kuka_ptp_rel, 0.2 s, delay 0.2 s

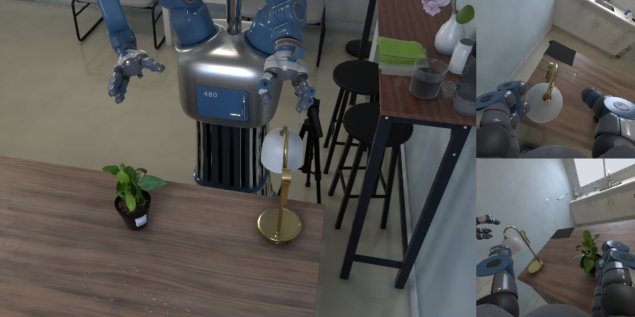R joints 26 28 -1 144 122 71 -74, 454 -169 1237, 85 52 -7, 45 -78 -43, 115, tips 0 -72 116, 15 70 117, -15 70 117. L joints -62 33 -77 126 142 17 -23, 542 243 1292, 80 11 -59, 35 -88 31, 70, tips 0 46 116, 15 -46 118, -15 -48 116. Torso joints 380. Camera 1478 320 1942, -73 -15 -67, -20 98 0

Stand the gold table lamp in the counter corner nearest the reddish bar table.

R: PTP_REL {A1 0.03, A2 -0.04, A3 -0.02, A4 0.05, A5 -0.04, A6 0.04, A7 -0.01}
L: PTP_REL {A1 -5.98, A2 -1.12, A3 -5.03, A4 1.71, A5 -0.45, A6 -1.41, A7 -0.22}
L: GRIP(112.0)
L: SET_thumb({thumb_x 0.0, thumb_y 3.3, thumb_z 0.3})
L: SET_index({index_x 0.1, index_y -3.2, index_z -0.1})
L: SET_middle({middle_x 0.0, middle_y -2.5, middle_z 0.9})
